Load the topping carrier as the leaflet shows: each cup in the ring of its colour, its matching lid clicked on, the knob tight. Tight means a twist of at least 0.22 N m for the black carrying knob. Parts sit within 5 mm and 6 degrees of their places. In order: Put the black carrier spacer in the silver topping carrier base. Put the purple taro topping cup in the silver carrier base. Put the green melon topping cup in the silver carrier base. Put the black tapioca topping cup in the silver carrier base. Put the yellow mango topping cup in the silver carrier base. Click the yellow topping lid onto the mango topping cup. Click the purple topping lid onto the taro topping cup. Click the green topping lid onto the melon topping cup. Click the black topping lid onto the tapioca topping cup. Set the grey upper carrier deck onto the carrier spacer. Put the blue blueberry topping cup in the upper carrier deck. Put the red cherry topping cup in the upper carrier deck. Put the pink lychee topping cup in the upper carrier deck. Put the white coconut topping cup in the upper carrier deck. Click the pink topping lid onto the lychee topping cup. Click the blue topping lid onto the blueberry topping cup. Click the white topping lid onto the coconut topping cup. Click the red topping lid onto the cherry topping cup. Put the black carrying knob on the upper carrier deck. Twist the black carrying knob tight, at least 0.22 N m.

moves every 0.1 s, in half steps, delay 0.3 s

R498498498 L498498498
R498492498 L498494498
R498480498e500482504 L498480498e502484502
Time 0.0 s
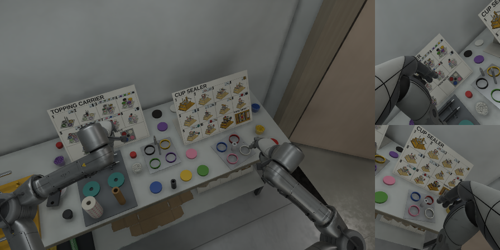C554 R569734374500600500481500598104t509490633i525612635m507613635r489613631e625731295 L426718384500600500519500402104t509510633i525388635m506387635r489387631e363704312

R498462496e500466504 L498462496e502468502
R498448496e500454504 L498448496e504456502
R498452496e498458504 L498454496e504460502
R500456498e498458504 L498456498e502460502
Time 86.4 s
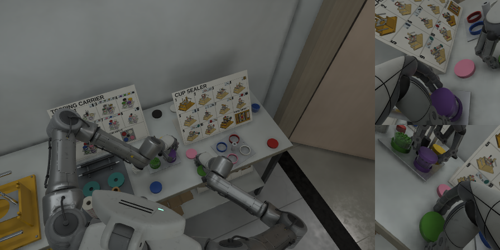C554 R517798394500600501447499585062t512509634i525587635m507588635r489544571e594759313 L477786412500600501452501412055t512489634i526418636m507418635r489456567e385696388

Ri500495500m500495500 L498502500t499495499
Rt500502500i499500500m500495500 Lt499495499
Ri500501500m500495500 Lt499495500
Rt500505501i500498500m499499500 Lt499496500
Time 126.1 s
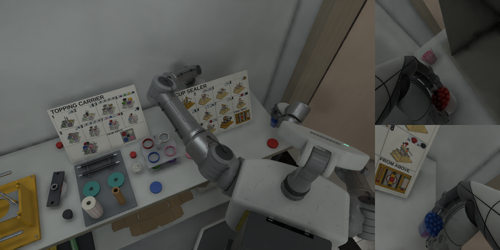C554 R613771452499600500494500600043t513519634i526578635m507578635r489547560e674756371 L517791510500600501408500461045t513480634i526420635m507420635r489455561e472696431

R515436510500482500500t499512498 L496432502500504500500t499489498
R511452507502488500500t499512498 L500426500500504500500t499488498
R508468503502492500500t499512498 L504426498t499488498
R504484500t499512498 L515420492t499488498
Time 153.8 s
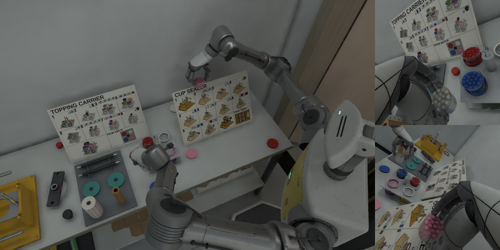C554 R511721470500600500405500470044t513514634i526574636m507575635r488546560e608717486 L451763384500600499581500442044t513480634i526421635m507420635r489453560e489667293

R459552411498502502500t498513499 Lt500488498
R459556413500502502500t498513499 Lt500488498
R459562415t498513499 Lt500489498
R459566417500502500500t498513499 Lt500489498
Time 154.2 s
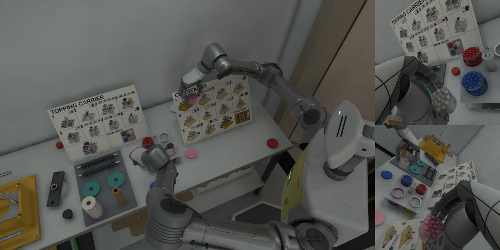C554 R502730452501600500404501471044t513514634i526574636m507575635r488546560e598724483 L451763384500600499581500442044t514481634i526421635m507420635r489453560e489667293

R459566419t498513498 Lt500489498
R456564423500502502500t498513498 Lt500488498
R456566425t498513498 Lt500488498
R458568429t498513499 Lt500489499
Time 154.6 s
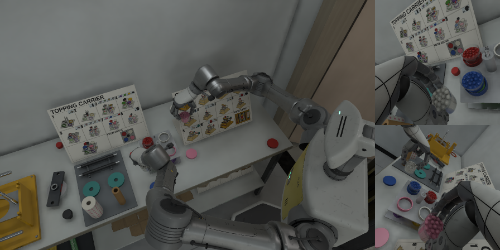C554 R493743435501600500404501473044t513514634i526574636m507575635r488546560e587733476 L451763384500600499581500442044t514481634i526421635m507420635r489453560e489667293

R458564439500502502500t498513499 L502498498t500489499
R463556454t497513499 Lt500489499
R473540469t497513498 Lt500488498
R484524482t497513498 Lt500488498
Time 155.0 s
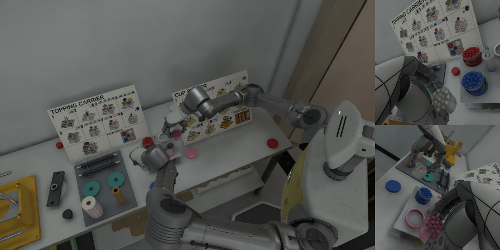C554 R483758419501600499404500474044t513514634i526574636m507575635r488546560e578742466 L451763384500600499581500442044t514481634i526421635m507420635r489453560e489667293

R493510491t497513498 Lt500488498
Rt497513499 Lt500489498i499506499
Rt497513499 Lt500489498
Rt497513499 Lt500489498
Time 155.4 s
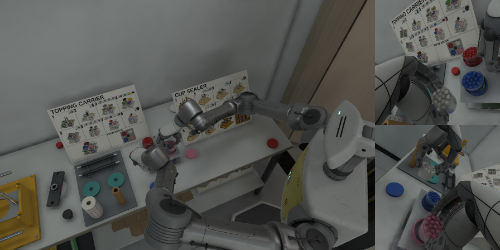C554 R477767411500600499403500474044t513514634i526574636m507575635r488546560e573748460 L451763384500600499581500442044t513480634i526421635m507420635r489453560e489667293

Rt497513498 Lt500488498
Rt497513498 Lt500488498
R502498500t497513498 Lt500488498
R502498502t497513498 L502498500t500489498
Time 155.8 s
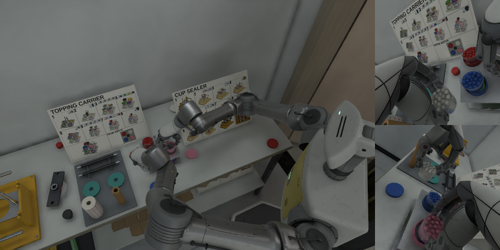C554 R477768411500600499403500474044t513514634i526574636m507575635r488546560e573748459 L451763384500600499581500442044t513481634i526421635m507420635r489453560e489667293

Rt497513499 Lt500489498
Rt497513499 Lt500489498
R502498498t497513499 Lt500488498
Rt497513498m500494498 Lt500488499
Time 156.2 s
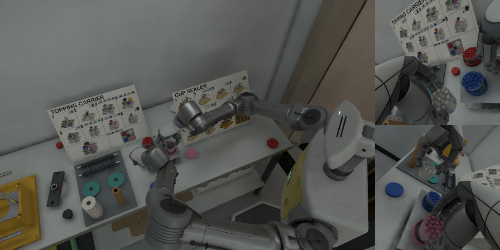C554 R477768412500600499403500474044t513514634i526574636m507575635r488546560e573748459 L451763384500600499581500442044t514481634i526421635m507420635r489453560e489667293

R500498498t497513498 Lt500489499
R496500496502500498500t497513498 Lt500489499
R494504495t496513498 Lt500488498
R496508496t496512499 Lt501488498
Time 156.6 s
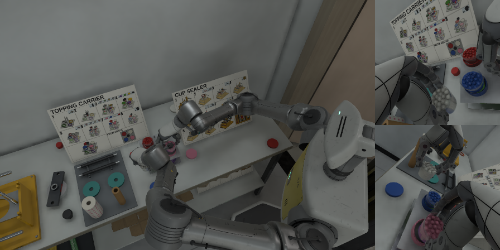C554 R477768412500600499403500474044t513514634i526574636m507575635r488546560e573748459 L451763384500600499581500442044t513481634i526421635m507420635r489453560e489667293

R500514498t496512499 Lt501488498
R502518498t496512499 Lt500488498m500506498
R500520498t496513498 Lt500489498
R500518498t496513498 L502498498t500489498
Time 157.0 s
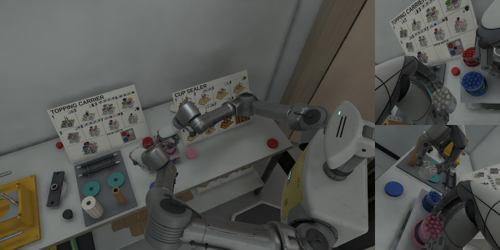C554 R475769411501600500403501474044t513514634i526574636m507575635r488546560e572748458 L451763384500600499581500442044t514480634i526421635m507420635r489453560e489667293

R500514500t496513498 Lt501488498
Rt496513498 Lt501488498
Rt496513499 Lt501488499
Rt496513499 Lt501488499
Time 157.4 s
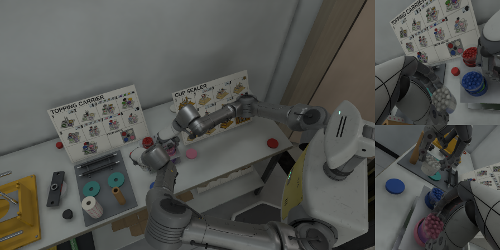C554 R475774411501600500403501474044t513514634i526574636m507575635r488546560e573750458 L451763384500600499581500442044t513481634i526421635m507421635r489453560e489667293

Rt496513499 Lt501488499
Rt498507499i500497499m500497499 Lt501488498
R502498498t500501500i500499500m500499500 Lt501488498
R502496498t500499500i500501500m500501500 Lt501488498
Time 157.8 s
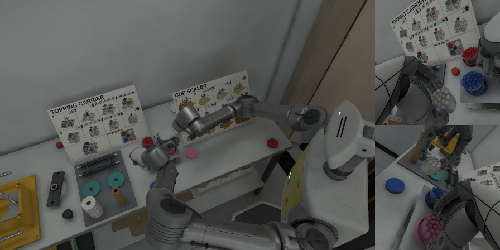C554 R475774411501600500403501474044t513514634i525574636m507574635r488546560e573750458 L451763384500600499581500442044t513481634i526421635m507420635r489453560e489668293

Lt501488498
R500496498i500501500m500501500 Lt501488498
Rt500499500i500502500m500501500 Lt501488498
R502494498t499496500i500505500m500505500 Lt501488498
R502490498t499493500i500511500m500512500r500498505 Lt501488498
R504480498i500513500m500513500 Lt501488498
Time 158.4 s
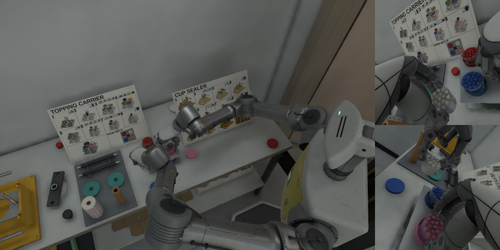C554 R475774411501600500403501474048t512512634i526575636m507576635r488546560e573750458 L451763384500600499581500442044t513481634i526421635m507420635r489453560e489668293

R508468499t500498500m500509500r500500507 Lt501488498
R518458502500494500500t500502500r501499506 L504494500t501488498
R538458504500484500500t501503500r501499505 L505484507t501488498
R557464510500474500500t500502500i500502500m500502500r501498504 L512472521t501488498e509480525
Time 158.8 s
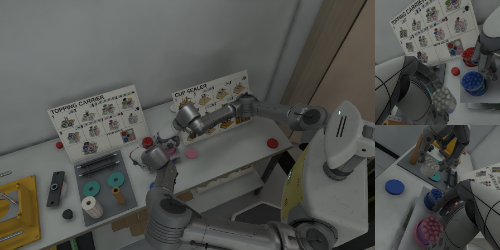C554 R476771411501600500403501474066t511506634i526587636m507588635r489544564e573749458 L451763384500600499581500442044t513481634i526421635m507420635r489453560e489668293

R567476511500466500500t500501500 L521460543t501488498e516472542
R569488514498462500500t500502500r500500501 L529452564500502502500t501488498e520472559
R571498516498460498500 L533450582500504502500t501488498e522478573
R568502518498460498500 L534458594500504500500t501488498e525486583
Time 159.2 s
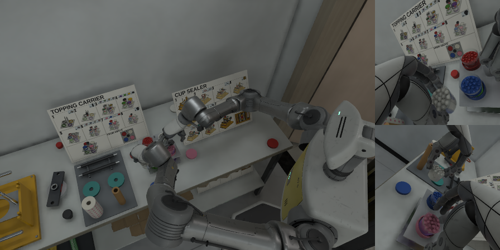C554 R484763412500600501408500462066t512508634i526591636m507591635r490543571e576746463 L452760387500600500581500442044t513480634i526421635m507420635r489453560e490665295

R568508518498460498500 L537468599500504500500t501488498e528494590
R567512515498460500500 L538482597500506500500t501488498e528508590
R569516514500460498500 L536498594t501488498e527524587
R567520511500460498500 L533518586502504502500t501488498e523540581
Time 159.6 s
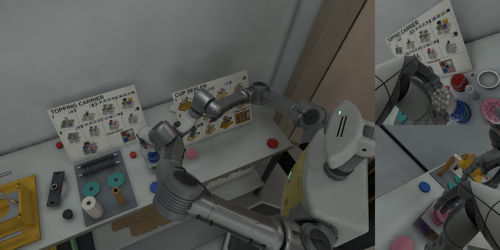C554 R498763416500600500422500437066t512510634i526591636m507592635r490543571e588742472 L459751405500600499580500440044t513481634i526421635m507420635r489453560e495660309

R567522511498460498500 L527542569502504502500t501488498e516554570
R561526511498462498500 L519560550502504502500t501488498e510564555
R551526510500468498500 L509568529502504500500t501488498e502566538
R538522506500474498500 L503562512t501488499e498558522
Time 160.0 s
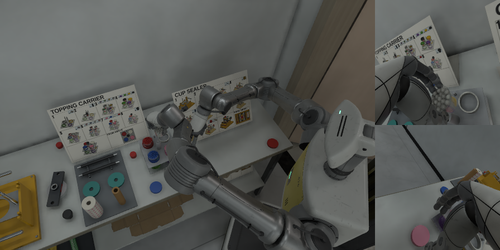C554 R512767419499600500444500417065t512510634i526591636m507592635r490543571e599740477 L466752425500600499578499437044t514480634i526421635m507420635r489453560e501663327

R526514501500482498500 L500542500502502502500t501488499e497540512
R516508500500490500500 L502524496t501488498
Lt501488498
hold
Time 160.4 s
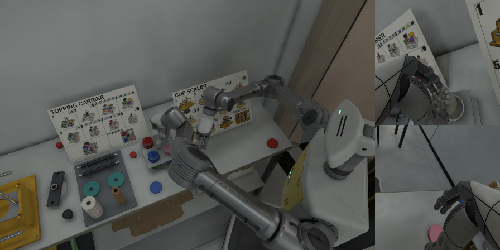C554 R522772422500600500463500407065t512510634i526591636m507592635r490543571e607739479 L468766431500600499576499435044t513481634i526421635m507420635r489453560e502674335

hold
hold
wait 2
R500498496
L500496496
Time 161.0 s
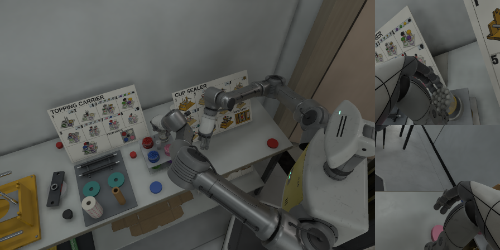C554 R523773422500600500465500406065t512510634i526591636m507592635r490543571e608739480 L468768431499600499576500435044t513480634i526421635m507420635r489453560e501677335

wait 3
L502506496
L504514496
L504518496
L504520496
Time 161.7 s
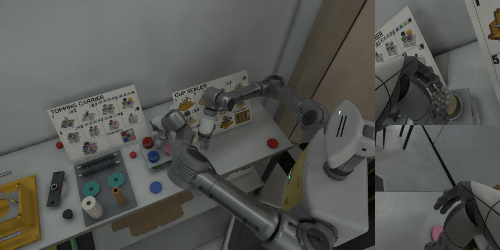C554 R523773422500600500465500406065t512510634i526591636m507592635r490543571e608739480 L468768431499600499576500435044t513480634i526421635m507420635r489453560e501676335

L504520496
L504518496
hold
hold
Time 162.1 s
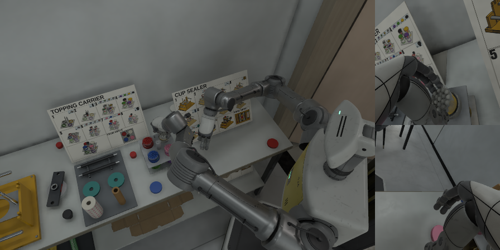C554 R523773422500600500465500406065t512510634i526591636m507592635r490543571e608739480 L468771431499600499576500435044t513480634i526421635m507420635r489453560e501679335

hold
hold
Lt500494500i499503500m500503500
Lt500499500i500501500m500501500
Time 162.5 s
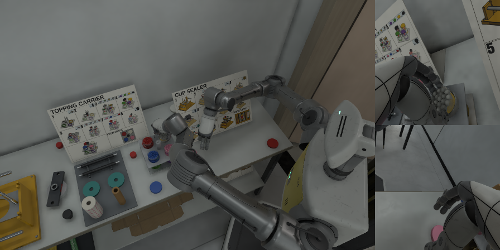C554 R523773422500600500465500406065t512510634i526591636m507592635r490543571e608739479 L469774431499600499576500435044t513480634i526421635m507420635r489453560e501681335

L500496498t500501500i500499500m500499500
hold
L502496496t500501500i500499500m500499500
R500500496 L502494496i500498500m500499500
R496510496 L502490496t499504500i500494500m500494500
R487522494 L502484496t499508500i500492500m500492500r500502505
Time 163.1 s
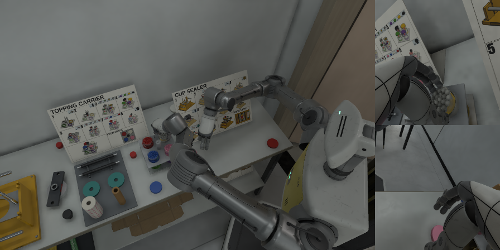C554 R523773422500600500465500406065t512510634i526591636m507592635r490543571e608739479 L468774431499600499576500435048t513483634i526419635m507419635r489453560e501681336

R461538490 L502474496t499506500r500503507e504482498
R437548485498500500500 L501462492t500502500i499496500r500502508e504472498
R425546486 L497448472500496498500r500501506e496458479
R429540484 L494440447500492498500t500500499i499498500m500498500e489448457
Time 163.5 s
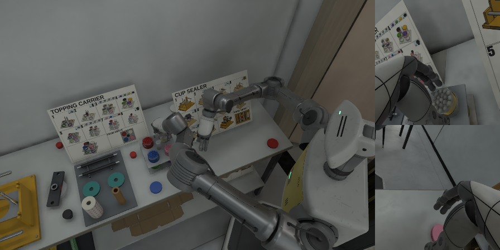C554 R521777421500600500465500406065t512510634i526591636m507592635r490543571e607740479 L469772431499600499576500435059t512488634i526413636m507413635r489454563e501680335

R449528486 L489448418500486500500t500501500i500498500m500497500r500501502e481448436
R471518493 L487464396500480500500t500502500r500500501e478456427
R486506496500500504500 L486484386500478500500r500500501e476468423
L485500384498478500500e476482423
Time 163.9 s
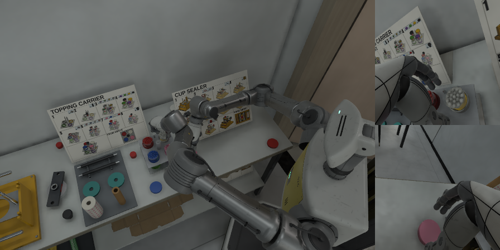C554 R506787418501600498465499406065t512510634i526591636m507592635r490543571e595746472 L467761424499600500578501438063t512488634i525410636m507410635r489456570e500671330

L485516384498476500500e476498425
L484528386498476500500e478508429
L488542394498476500500e481516438
L493554403500478500500e480530445
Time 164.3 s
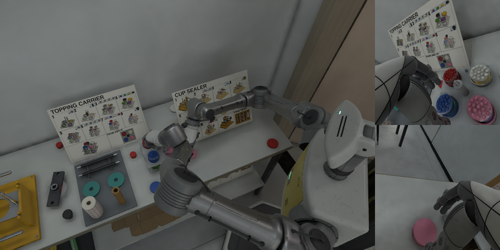C554 R503788418500600498465498406065t512510634i526591636m507592635r490543571e592748470 L464759401498600500587501451066t512490634i526409635m507408635r489456571e495663313

L495570417500480500500
L493582433498482500500
L497586457498488500500e483566490
R500500500 L500576480e488562503
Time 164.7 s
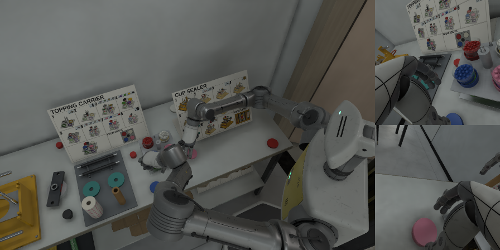C554 R503788418499600498465498406065t512510634i526591636m507592635r490543571e592748470 L462768380498600501594502466066t512490634i526409635m507408635r489456571e490666298

L503556492e493546509
L502532496
L502514496
hold
